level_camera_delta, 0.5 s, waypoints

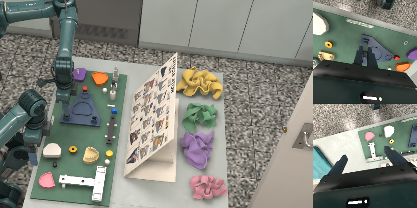R -243 1280 922, 0 100 0, 6 0 100, 110. L -201 1441 1236, 0 100 0, 5 0 100, 13. Base. Camera 1543, 8 75 66, 99 -10 0

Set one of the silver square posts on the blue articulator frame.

L497505502500501500487 B500500500
